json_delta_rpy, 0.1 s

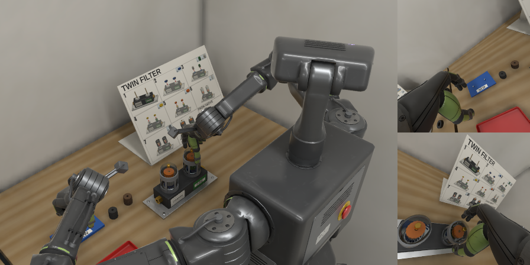R 461 -134 956, 1 0 -100, 90 -44 1, 67, tips 15 6 125, 24 88 126, 6 88 125, -10 40 66, -21 39 59. L 467 273 990, 0 0 -100, -100 -3 0, 55, tips 15 -12 124, 24 -82 125, 7 -82 126, -10 -40 66, -21 -39 60. Base. Camera -261 610 1862, 53 -57 -62, -73 -69 1

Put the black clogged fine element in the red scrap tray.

{"right": {"position": {"x": -0.6, "y": -3.1, "z": 15.5}, "rotation": {"roll": 0.1, "pitch": 0.0, "yaw": 1.5}}, "left": {"position": {"x": 9.3, "y": -16.1, "z": -13.7}, "rotation": {"roll": -0.1, "pitch": -0.5, "yaw": 1.0}}}
